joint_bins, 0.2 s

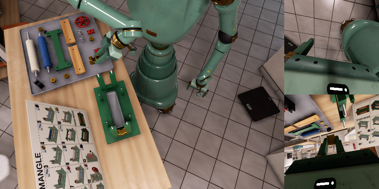R joints 105 7 -113 110 122 -140 24, 444 -108 1073, 50 -57 -66, 75 66 0, 23. L joints -18 21 -19 55 30 -32 14, 75 343 521, 1 0 -100, 0 -100 0, 110. Torso joints 398. Base. Camera 779 291 1765, -37 -20 -91, -48 88 1

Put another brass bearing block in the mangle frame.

120 112 131 110 118 127 115 0 128 128 128 127 128 128 128 255 129 128 128 128
